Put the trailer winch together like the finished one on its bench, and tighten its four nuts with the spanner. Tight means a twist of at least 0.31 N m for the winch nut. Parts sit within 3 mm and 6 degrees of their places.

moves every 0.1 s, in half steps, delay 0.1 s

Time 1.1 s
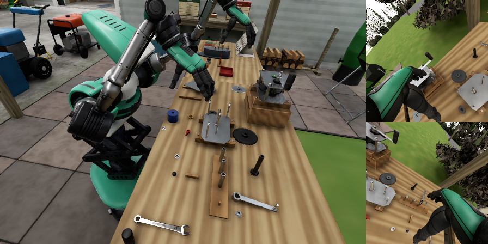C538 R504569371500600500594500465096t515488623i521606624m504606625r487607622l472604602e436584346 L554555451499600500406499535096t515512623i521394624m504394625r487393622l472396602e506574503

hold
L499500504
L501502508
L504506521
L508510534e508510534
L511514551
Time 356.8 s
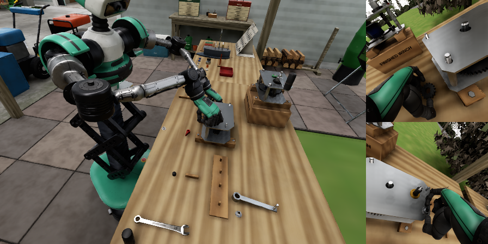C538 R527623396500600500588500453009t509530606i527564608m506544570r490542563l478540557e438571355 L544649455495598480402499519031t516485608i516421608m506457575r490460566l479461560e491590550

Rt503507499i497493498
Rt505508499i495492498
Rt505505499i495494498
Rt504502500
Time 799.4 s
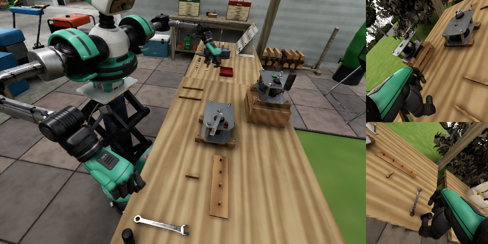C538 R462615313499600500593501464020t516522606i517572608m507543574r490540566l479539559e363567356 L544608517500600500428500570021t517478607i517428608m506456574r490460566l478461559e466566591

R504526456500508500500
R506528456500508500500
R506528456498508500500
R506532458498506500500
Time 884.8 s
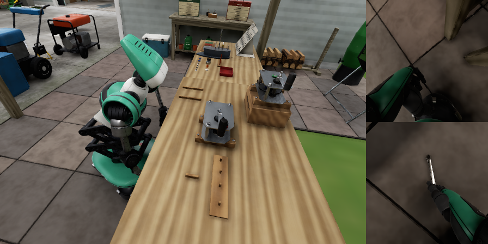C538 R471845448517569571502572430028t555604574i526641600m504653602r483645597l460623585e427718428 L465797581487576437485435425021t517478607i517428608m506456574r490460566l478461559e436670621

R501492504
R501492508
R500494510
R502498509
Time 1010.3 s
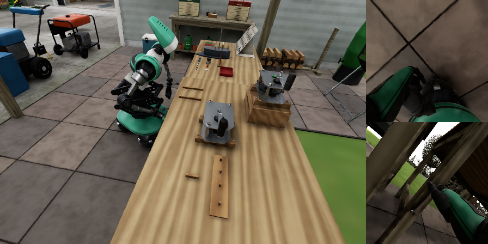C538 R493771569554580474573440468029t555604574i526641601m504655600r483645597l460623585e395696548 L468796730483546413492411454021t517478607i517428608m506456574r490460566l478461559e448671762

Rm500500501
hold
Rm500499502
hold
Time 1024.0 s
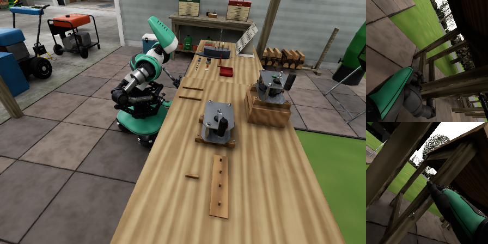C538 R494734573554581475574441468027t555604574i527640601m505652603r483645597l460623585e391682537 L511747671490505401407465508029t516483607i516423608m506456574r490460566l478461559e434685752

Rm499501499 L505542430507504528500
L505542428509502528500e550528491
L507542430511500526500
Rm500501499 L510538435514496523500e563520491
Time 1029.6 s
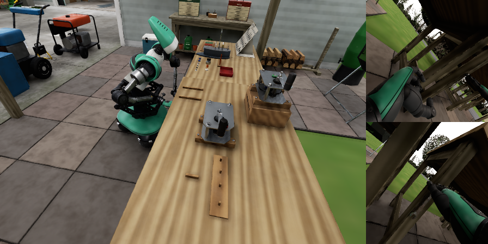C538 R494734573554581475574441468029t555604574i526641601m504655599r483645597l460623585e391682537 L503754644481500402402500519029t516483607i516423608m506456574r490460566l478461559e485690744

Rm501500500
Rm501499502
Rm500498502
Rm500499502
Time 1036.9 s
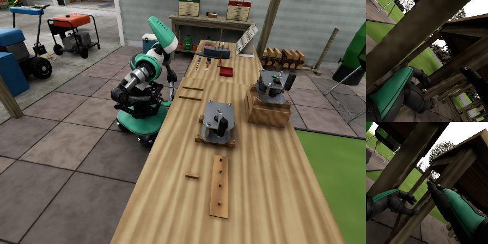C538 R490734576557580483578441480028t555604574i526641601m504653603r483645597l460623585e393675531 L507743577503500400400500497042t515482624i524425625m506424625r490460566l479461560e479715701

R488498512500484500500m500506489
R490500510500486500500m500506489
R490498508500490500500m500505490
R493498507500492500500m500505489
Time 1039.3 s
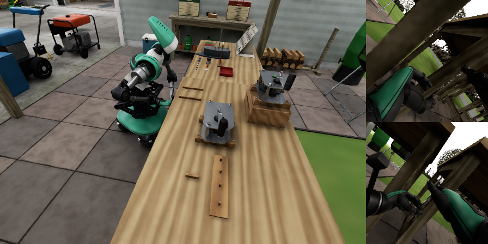C538 R487734580558581492580441491027t555604574i526641600m504651604r483645597l460623585e398667524 L507743577503500400400500497025t515482624i524443625m506442625r490460566l479461560e479715701

Rm500502498 Li500505500m500504500
Ri501503496 Li500505500m500504500
Li500504500m500504500
Rm500502498 Lt500494500i500501500m500501500
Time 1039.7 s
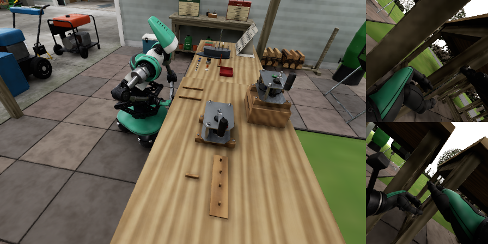C538 R487734580558581492580441491027t555604574i526639602m504652603r483645597l460623585e398667524 L507743577503500400400500497020t515482624i524448625m506447625r490460566l479461560e479715701

Lt500486498i499504498m500503498r500500498l500500498
Rm501502497 Lt500492500i500501500m500502500r500501500l500500499
Ri500503496m501499501 Lt500494501i500499501r500500501l500500501
Rm500500499 Lt500497501i500498501r500500501l500500501
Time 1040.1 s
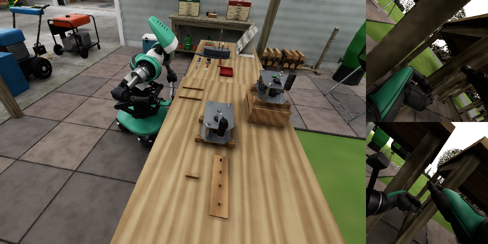C538 R487734580558581492580441491028t555604574i527640601m505653602r483645597l460623585e398667524 L507743577503500400400500497007t515472624i524450625m506449625r490460566l479461559e479715701

Rm500502498 Lt500494500i500499500
Lt500493500
Lt500494500
Rm500500499 Lt500498500i500501500
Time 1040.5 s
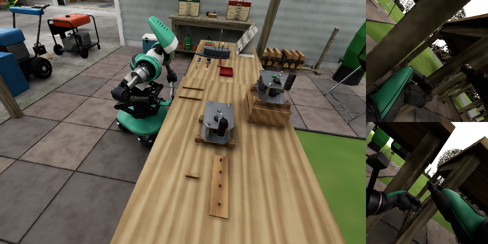C538 R487734580558581492580441491028t555604574i526640601m505654602r483645597l460623585e398667524 L507743577503500400400500497003t515466625i524448626m506449625r490460566l479461560e479715701

Rm500499500 Lt500492497i499505498m500505497r500500498l500500499
Rm500500498 Lt501485494i498508496m499509495r500500497l501500497
Rm500502497 Lt502481493i497509496m499510495r500500497
Rm500501499 Lr500500497l501499497
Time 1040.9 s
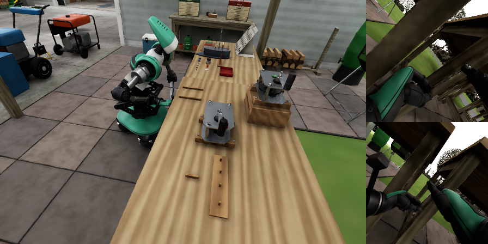C538 R487734580558581492580441491027t555604574i526640601m505653602r483645597l460623585e398667524 L507743577503500400400500497000t515465624i523450625m506450625r490460564l479461558e479715701

Rm499501499 Li498508497r500500497
Ll500500498
Lt501491498i499504499m500504498r500500499l500501500
Rm500501500 Lt500500499i499500500m500499500r500500502l500500501
Lt500501500i499499500r500500502
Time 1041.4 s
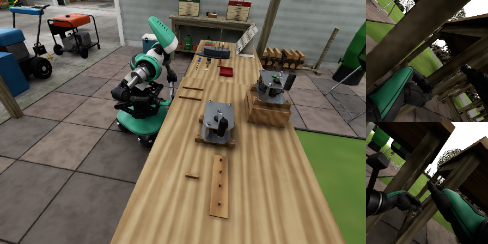C538 R487734580558581492580441491028t555604574i526640601m504653602r483645597l460623585e398667524 L507743577503500400400500497000t515465624i523450625m506450625r490460561l479461555e479715701

Rm500502498 Lt500501500i500498500m500498500
Lt500502500i500498500m500498500
Rm500502497 Lt500503500i500497500m500497500
Lt500506500i500490500m500489500r500500501l500500501
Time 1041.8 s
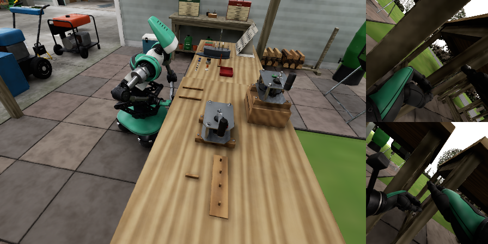C538 R487734580558581492580441491028t555604574i526640601m504653602r483645597l460623585e398667524 L507743577503500400400500497004t515467624i522448625m506448625r490460563l479460556e479715701

Lt500503500i501490500r500500502l500500502
Lt501500500l500501502
Lr500500502l500500502
Rm501501499 L498498502m501499500l500500501
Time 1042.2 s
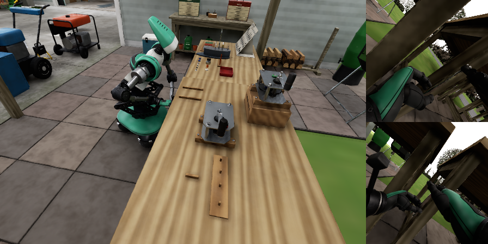C538 R487734580558581492580441491028t555604574i526640601m504654601r483645597l460623585e398667524 L507743577503500400400500497018t515471624i523438625m506438625r490460564l479461558e479715701

L497498504t500499500i500499500l500500501
L497500506
Rm500501500 L499500506
hold
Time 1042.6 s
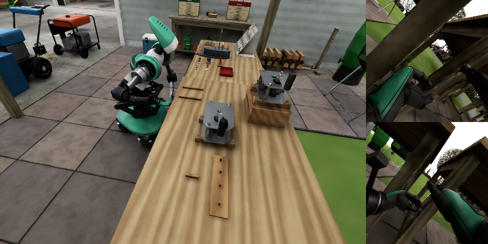C538 R487734580558581492580441491028t555604574i526641601m505654601r483645597l460623585e398667524 L507743578503500400400500497018t515470624i523437625m507437625r490460566l478461559e478715701

hold
Rm499500500
Rm499500500 Lt500495500i500504500m500505500
hold
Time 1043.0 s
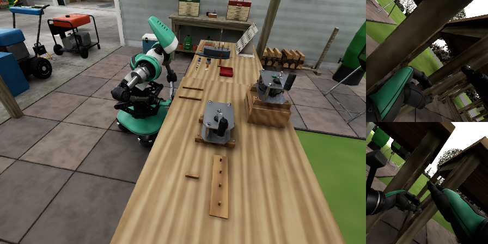C538 R487734580558581492580441491028t555604574i526641601m505654602r483645597l460623585e398667524 L507743578503500400400500497018t515470624i523437625m507437625r490460566l478461559e478715702

Li500505500m500505500
Rm500500499 Lt500496500i500505500m500505500
Lt500496500i500505500m500505500
Rm500502497 Lt500496500i500505500m500505500
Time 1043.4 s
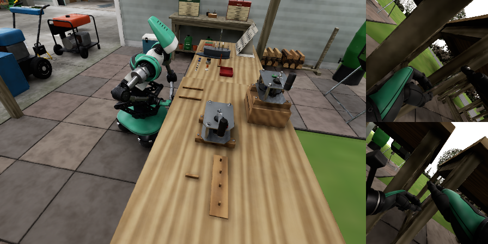C538 R487734580558581492580441491027t555604574i526641601m504652604r483645597l460623585e398667524 L507743578503500400400500497007t515464624i523442625m507443625r490460566l478461559e478715702

Rm500503496 Lt500501500i500505500m500505500
Rm500502497 Lt500496498i500502499m499503498
Lt501486495i499504498m499505497r500499498l500500498
Rm501503497 Lt502477491i498507496m499507495r500500497l501500497
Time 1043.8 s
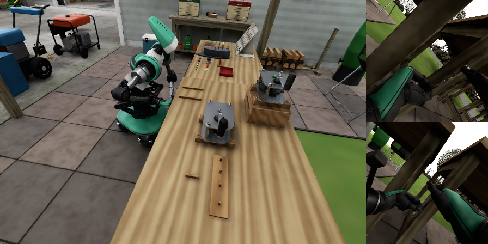C538 R487734580558581492580441491027t555604574i526641601m504652602r483645597l460623585e398667524 L507743578503500400400500497002t516464625i524447626m507447626r490460566l478461559e478715702

Lt502477491i498509496m499509495r500500497
Lm499510495r500500497l501499497
Lr500500497
Lr500500497l500500498
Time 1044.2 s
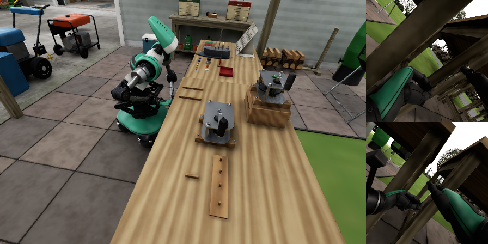C538 R487734580558581492581441491028t555604574i526641601m505653602r483645597l460623585e398667524 L507743578503500400400500497000t515461624i524447625m506446625r490460562l479460556e478715702

Lr500500497l500500498
Rm499503497
Lr500499498l500499498
R500500500499500494500 Lt503472486i497514494m499514492
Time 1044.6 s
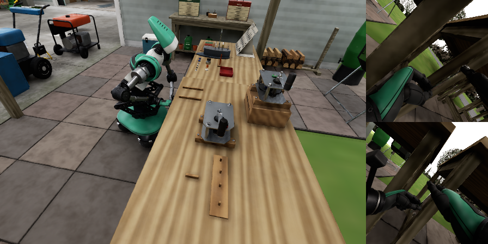C538 R487734580558581492581441491028t555604574i526641600m505653603r483645597l460623585e398667524 L507743578503500400400500497000t515461624i524447625m506446625r490460559l479460553e478715702

R504504501500500490500m500503496 Lt503470485i496515493m499515491r499499498
R504508501499500486500 Lm499516491r499499499l500499499
R506508501499500484500
R504508501499500484500
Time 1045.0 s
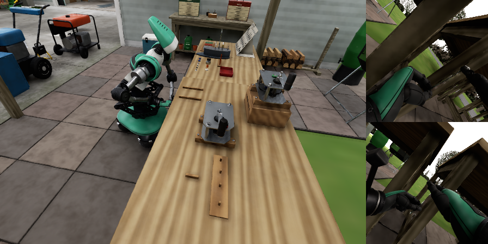C538 R488735580562578492577437492028t555604574i526641600m504653603r483645597l460623585e397669526 L506743578503500400400500497000t515460624i522447625m506446625r490459557l478459552e478715702

R506508499501500484500 Lr500498499
R504508499501500484500m500504495
R504508499499500484500m500504494
R504506501499500484500
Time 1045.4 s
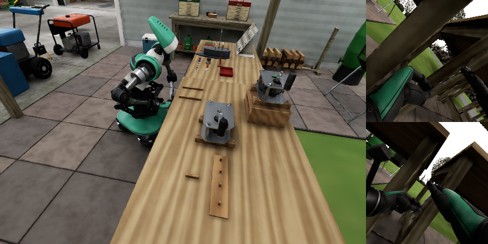C538 R489737580571570492569428492028t555604574i526641600m504652603r483645597l460623585e394675530 L506743578503500400400500497000t514460624i521447625m506446625r490457556l478458551e478715702

R504506501499500484500i500499500
R504504501499500486500m499503496
R502504500500500488500i500503496
R502502500500500490500
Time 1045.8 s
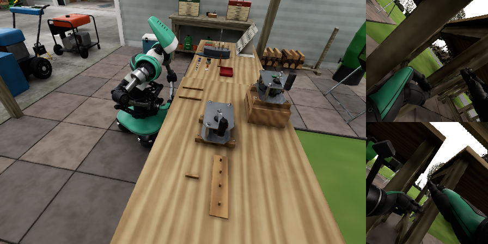C538 R491738580578562491562422492026t555604574i526638604m504651603r483645597l460623585e394679533 L506743578503500400400500497000t514460624i521447625m506446625r490457556l478458551e478715702

R500502500499500492500m500504496
hold
hold
Rm500505495
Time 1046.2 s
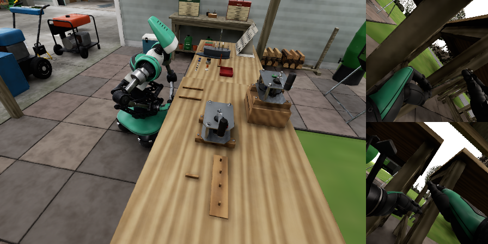C538 R491739580580559491558419492027t555604574i526640601m504651604r483645597l460623585e394681533 L506743578503500400400500497000t514460624i521447625m506446625r490457556l478458551e478715702

Rm500505494
Rm500506493
Rm500506492
Rm500507492 Lt505470485m499517490
R494496499500500502500 Lt506465480i498516492m499520488
R490492500500500510500m500506492 Lt506463479i498517492m499521487
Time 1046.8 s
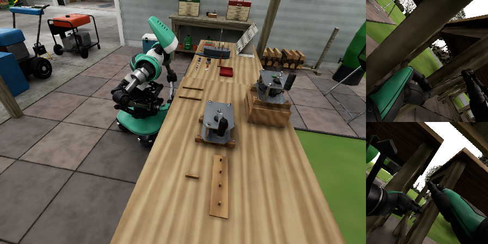C538 R491739580580560491559420492028t555604574i526640601m504653603r483645597l460623585e394680533 L506743578503500400400500497000t514460624i522448625m506446625r490457556l478458551e478715702

R486488497493502517500m500505493 Li496516492
R483486493482506519500m500505493 Li493514493
R482486489474508520500 Li495516492
R484486485468508519500 Lm499521487
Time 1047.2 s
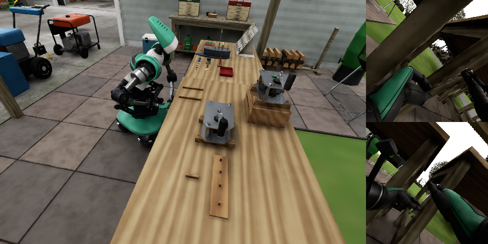C538 R488738578571569485569428496028t555604574i526640601m505653602r483645597l460623585e393676531 L506743578503500400400500497000t514460624i520448625m505446625r490457556l478458551e478715702

R486488485467508514500
R489492484468508508500
R494494491483504503500
R497496506509498498500m498505493
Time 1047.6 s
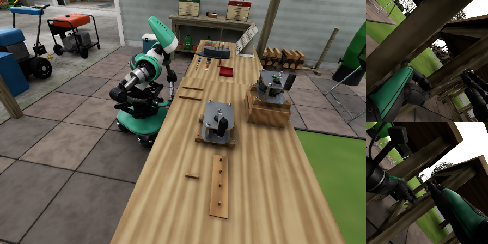C538 R485736574562570466576436507028t555604574i526640601m506654601r483645597l460623585e391673532 L506743578503500400400500497000t514460624i522448625m506446625r490457556l478458551e478715702

R499498516527494495500
R499498518536494492500m497505494
R499494518538494493500
R498494520538492493500
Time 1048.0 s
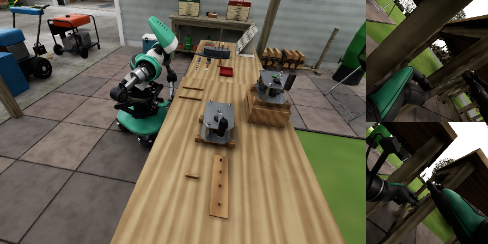C538 R485736578565574481575434497028t555604574i526640601m505654602r483645597l460623585e392671529 L506743578503500400400500497000t514460624i522448625m506446625r490457556l478458551e478715702

R498494520536492490500
R499496518534494490500m499504494
R501496508m500504495
R498500498494502497500
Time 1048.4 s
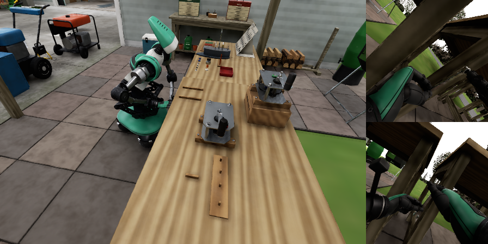C538 R485735582568573503572433484030t555604574i526640601m503657598r483645597l460623585e396669526 L507743578503500400400500497000t515460624i522447625m506447625r490457556l478458551e478715702

R496504489476504500500m501497503
R495504485471506503500i501503496m501498503
R496502487477504504500m501497503
hold
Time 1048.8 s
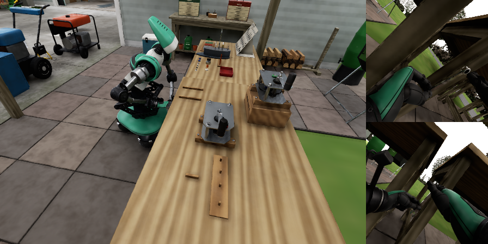C538 R485736580568573491572431492029t555604574i526640601m504655600r483645597l460623585e394670528 L507743578503500400400500497000t515460624i522447625m506447625r490457556l478458551e478715702

R500500500
hold
Ri500503496
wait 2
R500500498 L498498502t505466482i497515493m498519488
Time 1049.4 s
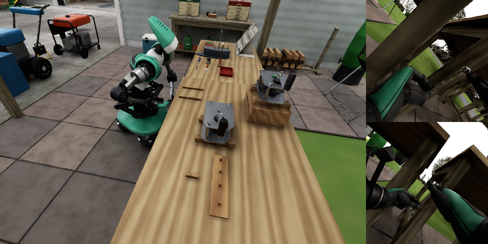C538 R484736579567573488573432494028t555604574i526641601m504653602r483645597l460623585e393670528 L507743578503500400400500497000t515460624i522447625m506447625r490457556l478458551e478715702

R499502496500502500500 L497498504t504469484i498514494m499518489
R496504491502502502500 L495496505t504470485m498516490
R495504485501504504500 L495494507t503471486m499514491
R494506479501504506500 L490490510500502500500t501472487i497513494m499513492e506496513
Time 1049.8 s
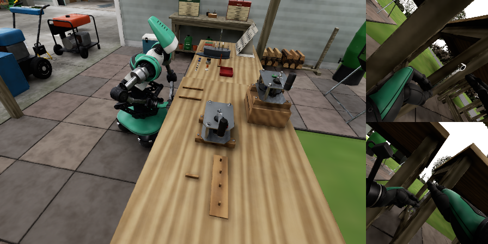C538 R484737578567574488573432493028t555604574i526641601m504653602r483645597l460623585e394670528 L506743579503500400400500497000t516461624i524447625m507448625r490457556l478458551e478715703

R491510472503506507500e517482483 L487490514i496511495
R490512466502508509500 L485488518500504500500t502473487
R487514461502508511500 L482486519
R487514461502508511500 L482486519500504500500t502474488m500513492
